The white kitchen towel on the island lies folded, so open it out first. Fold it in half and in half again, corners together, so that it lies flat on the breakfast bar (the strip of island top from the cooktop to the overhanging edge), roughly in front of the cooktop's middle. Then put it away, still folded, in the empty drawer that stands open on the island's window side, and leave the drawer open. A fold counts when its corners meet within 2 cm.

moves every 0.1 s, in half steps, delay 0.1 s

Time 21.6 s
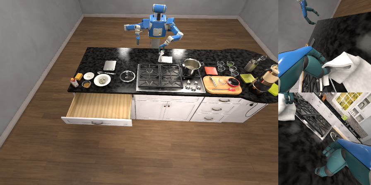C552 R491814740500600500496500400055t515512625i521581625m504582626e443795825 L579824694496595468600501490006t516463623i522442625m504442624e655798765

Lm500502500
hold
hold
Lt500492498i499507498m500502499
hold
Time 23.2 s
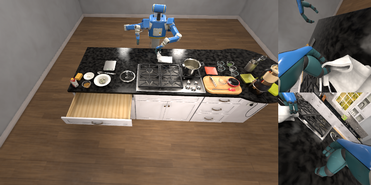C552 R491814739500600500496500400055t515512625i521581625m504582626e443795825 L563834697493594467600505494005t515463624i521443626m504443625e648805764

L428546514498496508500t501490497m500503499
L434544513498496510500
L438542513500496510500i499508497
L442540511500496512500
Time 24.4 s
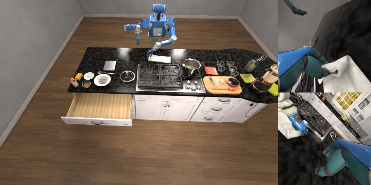C552 R491814740500600500496500400055t515512625i521581625m504582626e443795825 L534851701490593465599513507021t515471625i521435626m504435625e631813763

L468496507502482494500t500510500i500491500m500491500e462478497
L460496507506472496500e450476497
L450492509508464498500e438474499
L448490509510460498500
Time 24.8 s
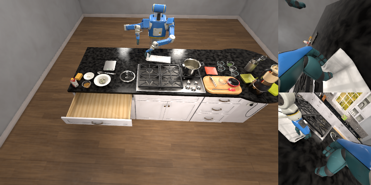C552 R491814740500600500496500400055t515512625i521581625m504582626e443795825 L526851702499595468597509524039t515480625i521426626m504426625e622809763

L460472511508462500500
L478450512506466504500
R504498500 L506430512504466508500
R508500494 L530424507504468508500
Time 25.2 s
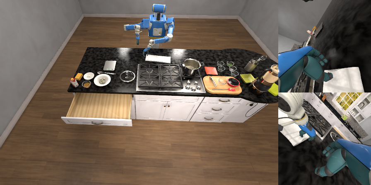C552 R490814739500600500496500400055t515512625i521581625m504582626e443795825 L521844704505596473588509547039t515481625i521426626m504426625e616803763

R514506484 L560436497508466508500
R519512474 L584454484512464508500
R521516464 L601470476514462510500
R523518459 L607478472514464508500e566494497
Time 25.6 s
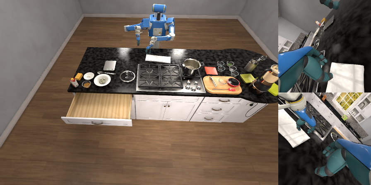C552 R493816735500600500496500400055t515512625i521581625m504582626e445798819 L535834702505598481573509567040t515481625i521426626m504426625e627800761

R523518459 L611480472516464508500e564492499
R523520461 L611480474516464508500e566488503
R521518462 L611480474516464508500
R521520460 L611480472516462508500i500499500m500499500
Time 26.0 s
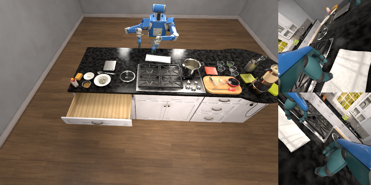C552 R497821726500600501496501400055t515512625i521581625m504582626e449802811 L556831697503600492554505584040t515481625i521426626m504426625e640798762

R523518455498502500500 L613484472514464506500
R525518453t500501500i500499501m500499500 L611490472510468504500t501501500i500499500m500499500
R529516449i500499501 L615494471504472502500i500499500m500499500
R533514445t500502500i500498500m500498500 L617500471502476502500t500502500i500499500m500499500
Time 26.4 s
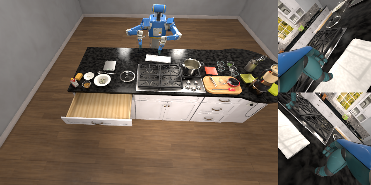C552 R501825717500600500495500400053t515512625i521581626m504581626e454805803 L578829691500600500534500594041t515481625i521425626m504425625e652798764

R533512443t500505499i500498499m500498499 L617502471500478500500i500499500m500499500
R533512443t500502500 L615504469500478500500t500502500i500498500m500498500e552494519
R533514443m500499500 L615502469500478500500i500499500m500499500e546496519
R533514443t500500501i500499500m500499500e547512451 L617502469500476500500t500502500i500498500m500498500e540498519
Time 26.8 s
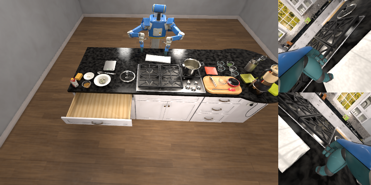C552 R507828705500600500495500400049t515515624i521579625m504579625e461808793 L600830684499600500520500598045t515483625i521423626m504423625e663798768

R533512441t500504500i500498500 L617502471500478498500i500499500m500499500e536500517
R533516443t500501500i500499500 L615504471500478498500t500501500e532500517
R523506457 L584500478500484500500e520500512
R512502482 L544500491e508500504
